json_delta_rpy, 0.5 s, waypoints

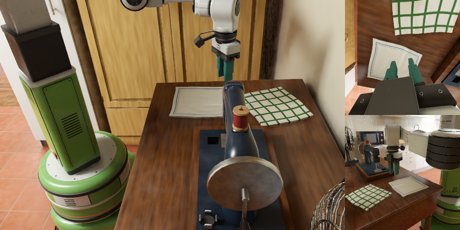R 352 -463 117, -1 0 -100, -28 -96 0, 30. Camera -323 -1078 603, 48 66 -57, 77 -63 -9

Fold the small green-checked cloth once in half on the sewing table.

{"arm": {"position": {"x": 123.1, "y": -32.2, "z": -61.7}, "rotation": {"roll": 0.0, "pitch": -0.5, "yaw": -6.9}}}
